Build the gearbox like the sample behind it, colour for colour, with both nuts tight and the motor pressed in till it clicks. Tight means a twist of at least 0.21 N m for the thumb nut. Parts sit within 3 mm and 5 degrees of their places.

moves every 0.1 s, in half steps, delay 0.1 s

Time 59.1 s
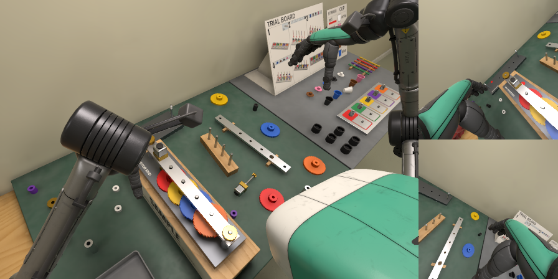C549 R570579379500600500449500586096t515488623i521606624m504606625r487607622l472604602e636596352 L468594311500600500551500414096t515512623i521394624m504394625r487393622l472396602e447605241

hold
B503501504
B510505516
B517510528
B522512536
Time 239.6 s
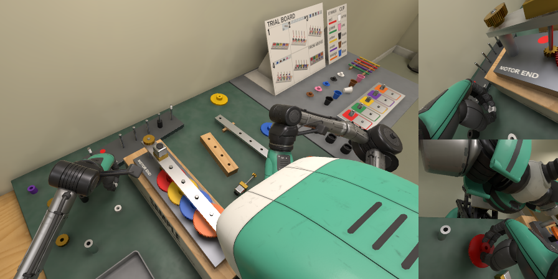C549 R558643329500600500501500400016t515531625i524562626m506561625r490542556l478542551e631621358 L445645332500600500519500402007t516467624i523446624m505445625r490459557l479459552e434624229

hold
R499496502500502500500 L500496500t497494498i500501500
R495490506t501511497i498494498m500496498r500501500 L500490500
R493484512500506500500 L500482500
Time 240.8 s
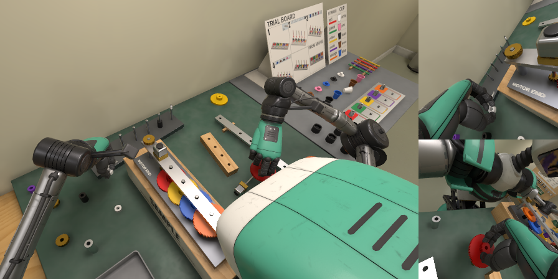C549 R548633344500600499479499402016t515530624i523562626m506561626r490543556l478542550e623621363 L445630334500600500518500402007t514468624i524446624m506445625r490458558l478459552e434618235

R450492563502528501500 L505484538500502500500
R452494561502528501500e467494512 L506494546499504502500
R450496560503528500500 L507498550
R449496561503528500500 L509500552500502500500
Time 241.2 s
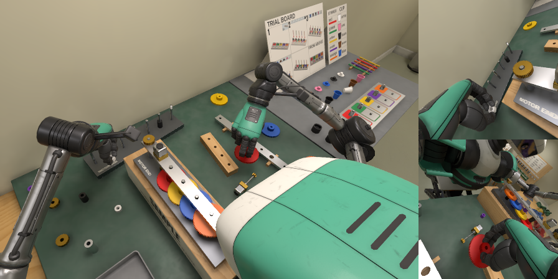C549 R537631358500600499459499409016t515530624i523562626m506561626r490543556l478542550e615621366 L445626342500600500516500401007t514468624i524446624m506445625r490458558l478459552e436616244

R448496563502528501500 L511500553503504500500
R449500561502526501500 L511500553
R449504559502526501500e464490506 L511498553502504501500t501494499m500505498
R447506557503524503500 L509498552t501493498m500505497
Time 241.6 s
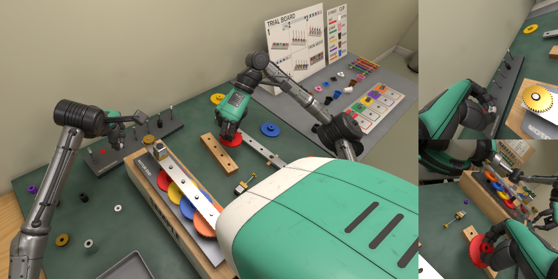C549 R526631372501600499441499419016t515530624i523562626m506561626r490543556l478542550e605620368 L447627354500600500514500401007t514468624i524446624m506445625r490458558l478459552e439615255

R447506557503522503500 L509498552500502500500t501494499
R444508555502522501500 L508500553500504500500t500493498
R444510555503522500500 L509502552t500494499e526486540
R447512555503520500500 L508506546502502501500t500493498
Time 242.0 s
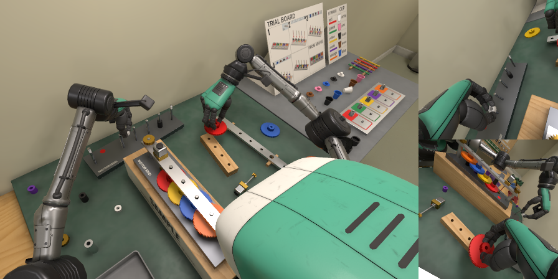C549 R512633386500600499426499432016t515530624i523562626m506561626r490543556l478542550e592618369 L450627367500600499511499401007t515468624i524445625m506446624r490458558l478459552e446611268

R449512551502520501500 L506510539i499502500m500505498r500499499l500500499
R454510545502518501500 L504510529l500499499
R461508540504514501500 L503510521t499494498
R469506531504512501500 L503508513t499496499i500502499m500504498l501500500
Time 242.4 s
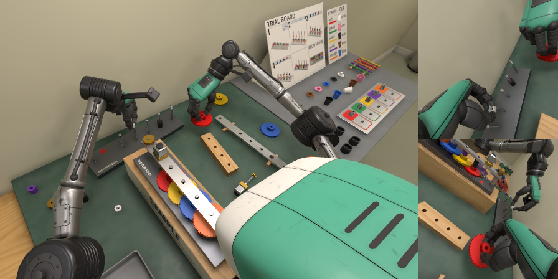C549 R502635397500600499418500443016t515530624i523562626m506561626r490543556l478542550e581616368 L451629375500600499510499401007t515467624i523445625m506445625r490457557l478458552e451611273

R475504524502510501500 L501506506r500500501l501501501
R483502517502506501500 L500502503i500501499r500501501
R490502509502504501500
R495500503
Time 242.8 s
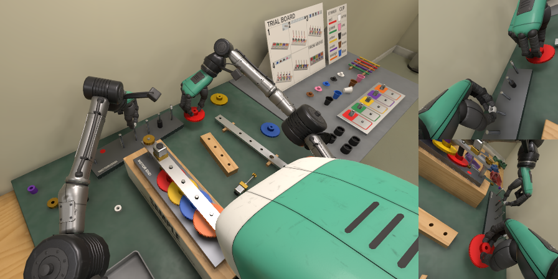C549 R497636401500600500414500448016t515530624i523562626m506561626r490543556l478542550e576615367 L451630377500600500510500401008t515468625i524446625m506446624r490458558l479459552e451611274

hold
hold
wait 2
L500500500501500498500
L501502498503500497500
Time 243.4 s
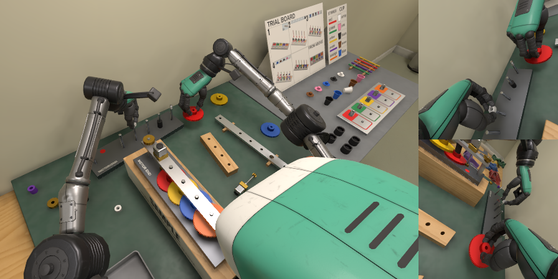C549 R497636402500600500414500449016t515530624i523562626m506561626r490543556l478542550e576614367 L451630377500600500510500401008t515468625i524445624m506446624r490458558l479459552e451611274

L500504497
L500506497504500498500
L498506499504500498500
hold
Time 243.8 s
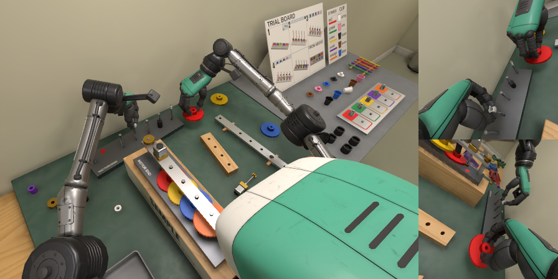C549 R497636402500600500414500449016t515530624i523562626m506561626r490543556l478542550e576615367 L451631377501600502510502401008t515468625i524445624m506446624r490458558l479459552e450613273

L501500498501500498500
L501500498
hold
hold
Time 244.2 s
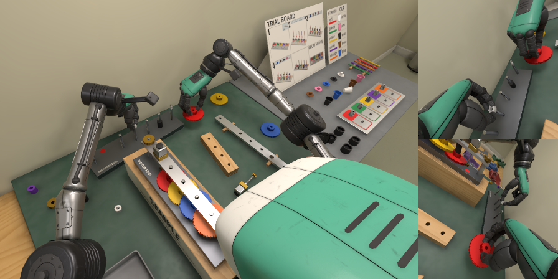C549 R497636402500600500414500449016t515530624i523562626m506561626r490543556l478542550e576615367 L451632377503600503510503401008t515468625i524445624m506446624r490458558l479459552e449614272

Rt500510497m500496498 L500500500
L500502500
L500504500
L498504499
L498504499
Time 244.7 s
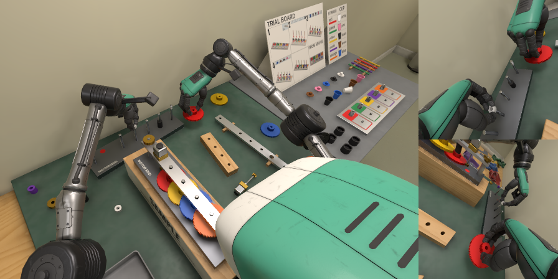C549 R497636402500600500414500449016t514530624i523562626m506561625r490543556l478542550e576615367 L451632377503600503510503401008t515468625i524445624m506446624r490458558l479459552e449614272

L500504500
L500504500
hold
L500500500
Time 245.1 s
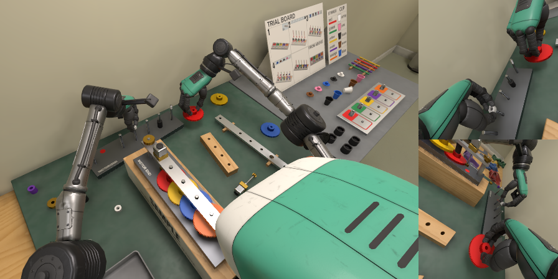C549 R497636402500600500414500449016t514530624i523562625m506561625r490543556l478542550e576615367 L450634377503600503510503401008t515468625i524445624m506446624r490458558l479459552e449615272

hold
hold
L501500498
L501502498
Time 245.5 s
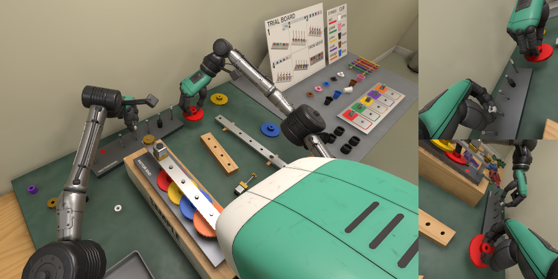C549 R497636402500600500414500449016t514530624i523562625m506561625r490543556l478542550e576615367 L450634377503600503510503401008t515468625i524445624m506446624r490458558l479459552e449615272

L500506500
L500510500
L500514497
L500518497
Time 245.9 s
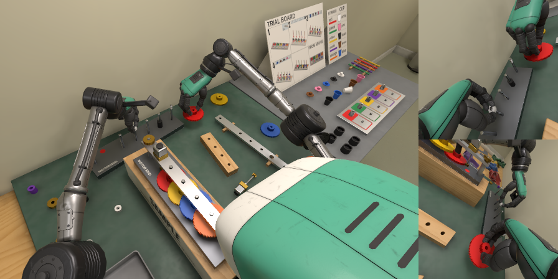C549 R497636402500600500414500449016t514530624i523562625m506561625r490543556l478542550e576615367 L451635377503600503510503401008t515468625i524445624m506446624r490458558l479459552e449615272

L500522497
L500524500
L500524500
L500524500
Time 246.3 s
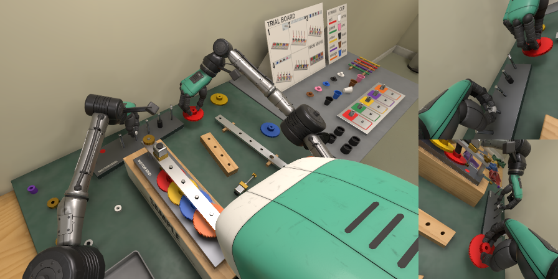C549 R497636402500600500414500449016t514530624i523562625m506561625r490543556l478542550e576615367 L450641377503600503510503401008t515468625i524445625m506446624r490458558l479459552e448619271

L501522498
L501520498
L500516500
L500512500
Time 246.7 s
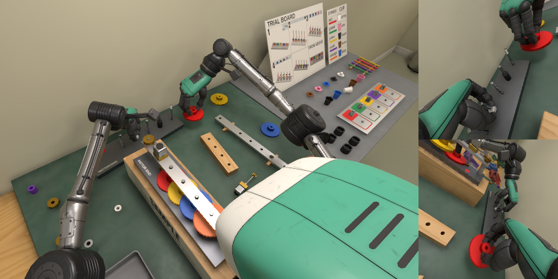C549 R497636402500600500414500449016t514530624i523562625m506561625r490543556l478542550e576615367 L450645377502600503510503401008t515468625i524445624m506446624r490458558l479459552e448621270

Rt502510498i500495499 L500506500
L500502500
L500500500
hold
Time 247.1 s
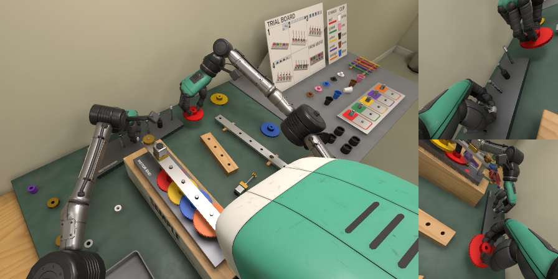C549 R497636402500600500414500449016t515531625i524562626m506561625r490543556l478542550e576615367 L450647377503600503510503401008t515468625i524445624m506446624r490458558l479459552e448622270

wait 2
Lt500496499m500502499
L500500500t500499500i500501500m500501500
L500502500t500501500i500499500m500499500
Lt500501500i500498500m500499500
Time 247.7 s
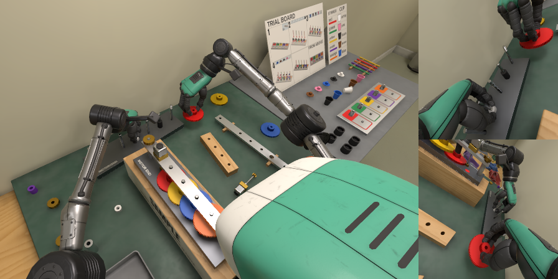C549 R497636402500600500414500449016t515531625i524562626m506561625r490543556l478542550e576615367 L450647377503600503510503401008t515469625i524445625m506446625r490458558l479459552e448622270

Lt500502500i500497500m500498500
Lt500503500i500497500m500497500
Lt500507500i500493500m500492500r500500501l500500501
Lt500512499i500488500m500487500r500502503l500501504
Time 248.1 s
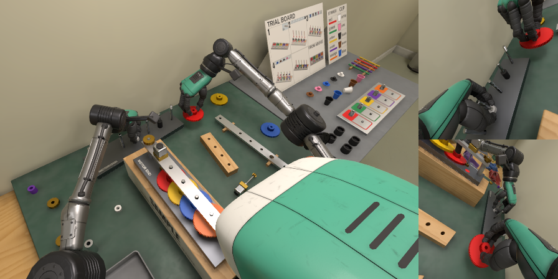C549 R497636402500600500414500449016t515531625i524562626m506561625r490543556l478542550e576615367 L450647377503600503510503401012t515470624i524443625m506443625r490458558l479459552e448622270

Lt500513500i500489501r500503504l500501503
Lt500511500r500502504l500500503
Lm500497500l500500503
Li500499500r500500502l500500502
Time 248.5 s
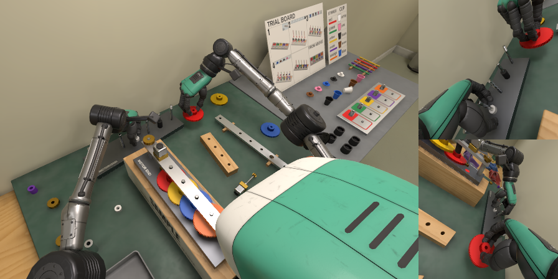C549 R497636402500600500414500449016t515531625i524562626m506561625r490543556l478542550e576615367 L450647377503600503510503401036t515482624i524430625m506431625r490461562l478460556e448622270

Lt500502500r500500502l500500502
Ri498494498 Lt500501500l500500501
Lt500499500r500499502l501501502
hold
Lt500498501
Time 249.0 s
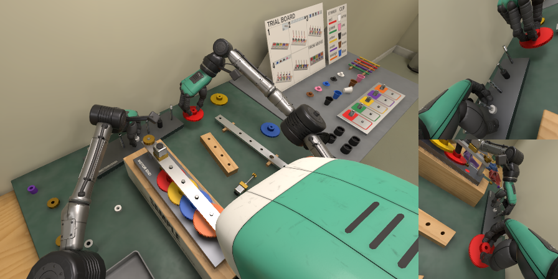C549 R497636402500600500414500449016t515530625i524562626m506561625r490543556l478542550e576615367 L450647377503600503510503401038t515483624i524430625m506430625r490460565l479461560e448622270

Lt500497501
Lt500496500
L500496500t500496500
L500492500t500496500
L500478500e500484500
L501466498t500498500
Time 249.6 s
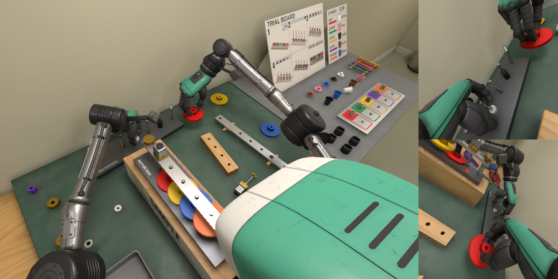C549 R497637402500600500414500449016t515530625i524562626m506561625r490543556l478542550e576615367 L450646377503600503510502401034t515478625i524430625m506430625r490460566l479461560e448620270

L500456500
L500448500
R498496499 L498440499
R498492496500502500500 L495438493
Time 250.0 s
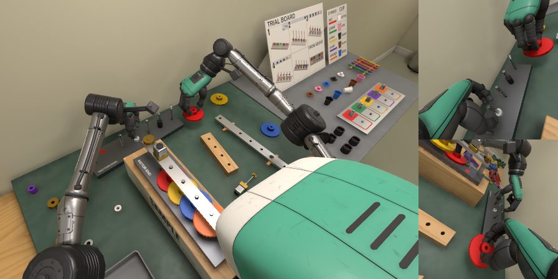C549 R497636402500600500414500449016t515530625i524562626m506561625r490543556l478542550e576614367 L450636377503600503510503401032t515477625i524430625m506430625r490460566l479461560e449615272

R496484492500506500500 L483448480499498502500
R495478491500508500500 L469462469499496502500
R489472488500510500500e503482500 L454478459500496500500
R484466484500512500500t500510497m500497499 L445490454499496502500
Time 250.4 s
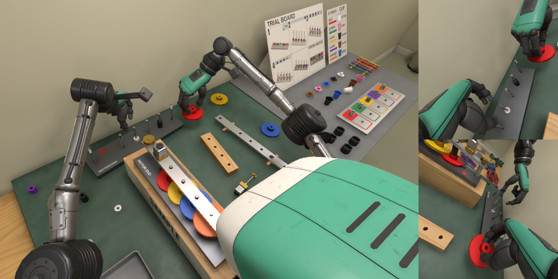C549 R496634401500600500412500452016t515530625i524562626m506561625r490543556l478542550e576614367 L446627373502600503512502401032t515477625i524430625m506430625r490460566l479461560e448612270

R483458480500514500500 L440498450497494500500
R478456476500516500500 L440502450497494500500e475500458
R472462474500520500500 L440500450499494502500
R465472473500522500500 L444496448499494502500
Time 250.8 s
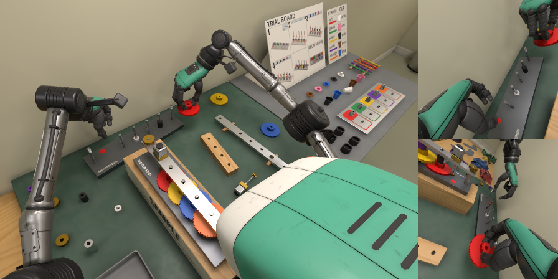C549 R491624396500600500407500463016t514530624i524562626m507561625r490543556l478542550e576609367 L432626361501600501516501401032t515477625i524430625m506430625r490460566l479461560e441612259

R457484470500524500500 L443498447497494500500
R452494467502524501500 L440502447497494500500
R449500471502524501500 L440504450499494502500
R449500471500524500500e482488493 L440508453499494502500
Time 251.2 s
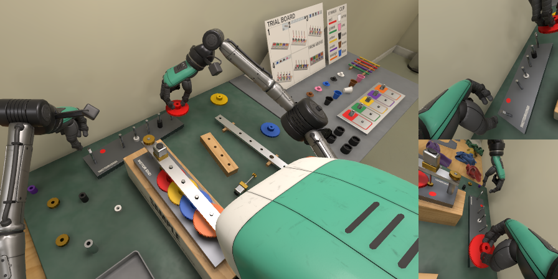C549 R483622390500600500402500478016t514530624i524562626m507561625r490543556l478542550e574608366 L421626351501600500520500402032t515477625i524430625m506430625r490460566l479461560e438613253

R449498471500524500500 L440516453500492500500e488504464
R451498472502526501500 L439522454500492500500
R449496471502526501500 L441522456500494500500
R450500469500524500500 L442530457499494502500
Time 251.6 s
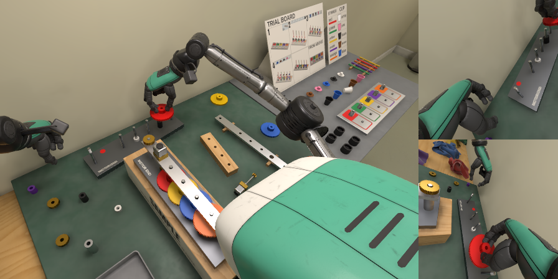C549 R471621384500600500400500497016t514530624i524562626m507561625r490543556l478542550e569605364 L407629341500600501526501403032t515477625i524430625m506430625r490460566l479461560e436615245

R449500471500524500500 L444528458500492500500
R450498469502524501500 L445530460500492500500
R449500468502524501500 L456536469
R449504468500522500500 L471546478500498500500
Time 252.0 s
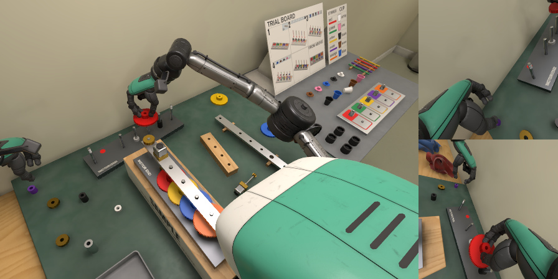C549 R460622378500600500401500516016t514530624i524562626m507561625r490543556l478542550e561603360 L394636332500600500531500405032t515477625i524430625m506430625r490460566l479461560e435618239

R449510471500518500500 L485552487500498500500
R449512473502516501500 L492552494
R455512476500514503500 L498542499e499510486
R465512479502512501500 L501532498
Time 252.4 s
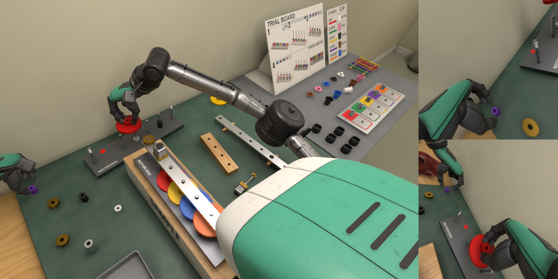C549 R448624371500600500405500530016t514530624i524562626m507561625r490543556l478542550e551602354 L390647329500600500532500405032t515477625i524430625m506430625r490460566l479461560e434622235

R479514488 L501522498
R490516494500502500500 L500512500
R497516497
R501510498 L502500501
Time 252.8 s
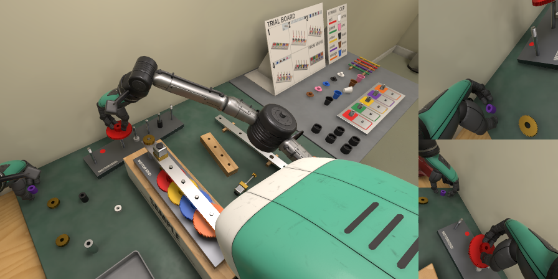C549 R443628368500600500407500536016t514530624i524562626m507561625r490543556l478542550e546603350 L390652329500600500532500405032t515477625i524430625m506430625r490460566l479461560e434624234

hold
R501500498
hold
hold
Lt500495500i500505500m500504501
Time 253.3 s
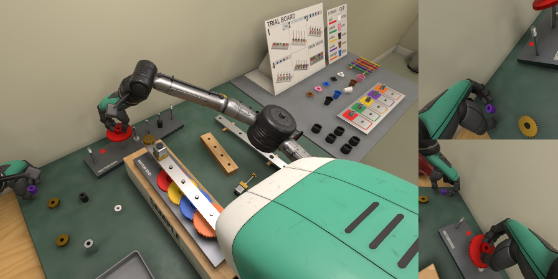C549 R443629368500600500407500536016t514530624i524562626m507561625r490543556l478542550e547603351 L390652329500600500532500405032t515477625i524430625m506430625r490460566l479461560e434624234

hold
Lt500495500i500505500m500504500
Lt500495500i500505500m500506500
Rt502510498 Lt500495500i500505500m500506500
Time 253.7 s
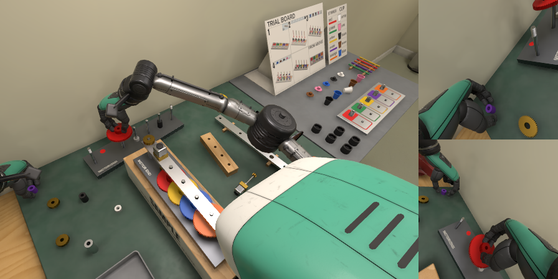C549 R443629368500600500407500536016t514530624i524562626m507561625r490543556l478542550e547603351 L390652329500600500532500405023t515472625i524435625m506434625r490460566l479461560e434624234

Lt500495500i500505500
Lt500495500i500505500m500506500
Lt500495500i500505500m500506500
Lt500499500i500506500m500506500
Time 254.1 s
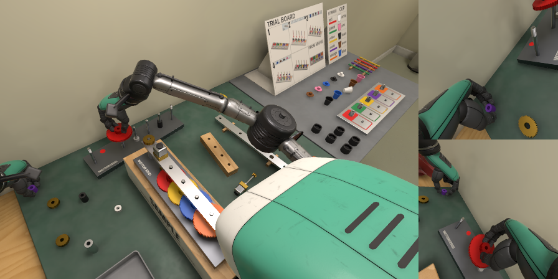C549 R443629368500600500407500536016t515530625i524562626m507561625r490543556l478542550e547603351 L390652329500600500532500405013t515468625i524440626m506440626r490460566l479461560e434624234

Lt500495498i499502499m500502498
Lt501489496i499503498m500503497r500500498l500500498
Lt501487496r500500497l500500497
Li499504499m500504498l501500497
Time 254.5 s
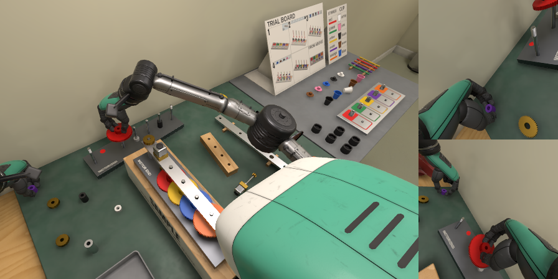C549 R443629368500600500407500536016t515530625i524562626m507561625r490543556l478542550e547603351 L390652329500600500532500405011t515467624i524442625m506441625r490460565l479461559e434624234

Lt500490497r500500497l501500497
Lt500494499i499504499m500504499r500500497
Ll500500498
Lr500499498l500500498
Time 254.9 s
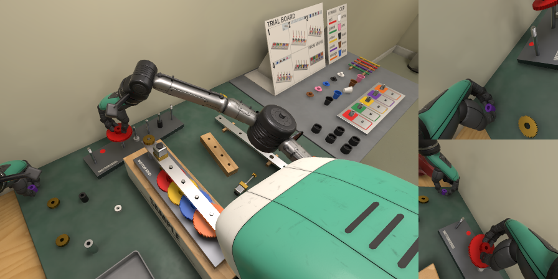C549 R443629368500600500407500536016t515530625i524562626m507561625r490543556l478542550e547603351 L390652329500600500532500405011t515467625i524442626m506441626r491460561l479461555e434624234

L500498500t501492498l500499498
L500494500
L500488500i500503499r499499499l500499499
L501480498
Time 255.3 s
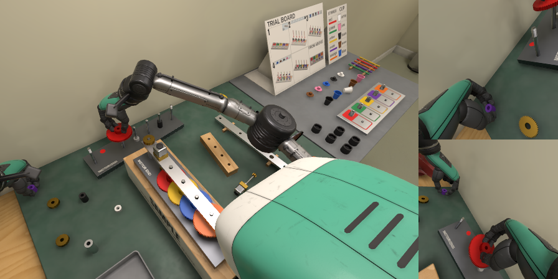C549 R443629368500600500407500536016t515530625i524562626m507561625r490543556l478542550e547603351 L390652329500600500532500405011t515467625i524442626m506441626r491459559l479460553e434624234

L501474498
L501468498
L503466500500502500500
L507468501500506500500
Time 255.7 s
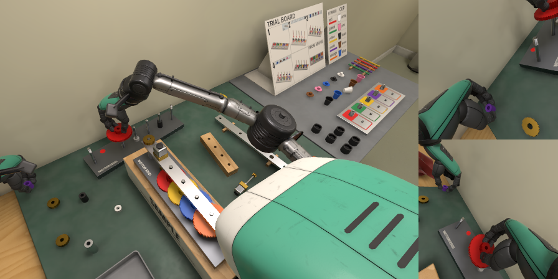C549 R443629368500600500407500536016t515530625i524562626m507561625r490543556l478542550e547603351 L390645329500600500531500405011t515467625i524442626m506441626r490459559l479460553e434621235

L512474505500512500500
L516482506500516500500
L519490508500520500500
L520496507500524500500
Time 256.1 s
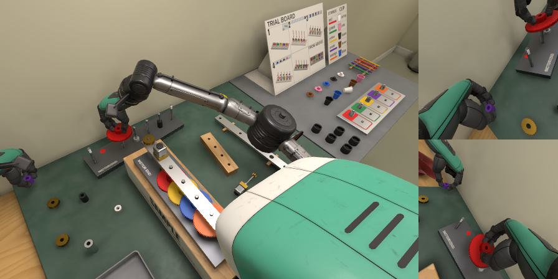C549 R443629368500600500407500536016t515530625i524562626m507561625r490543556l478542550e547603351 L393641330500600500522500402011t515467625i524442626m506441626r490459559l479460553e434620237

L523498506500524500500
L523498506500524500500
L522498508500524500500
L520498507500524500500
